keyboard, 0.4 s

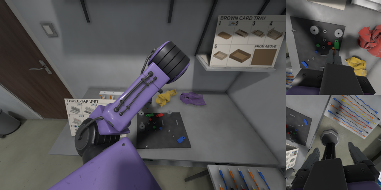R 370 290 -5, 0 100 0, 60 0 -80, 94. L 34 599 485, 0 100 0, 0 0 100, 6. Base. Head 53 45. Camera 783, 0 71 70, 100 0 0

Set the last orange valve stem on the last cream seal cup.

L> a65 r23 w82 e30 x6
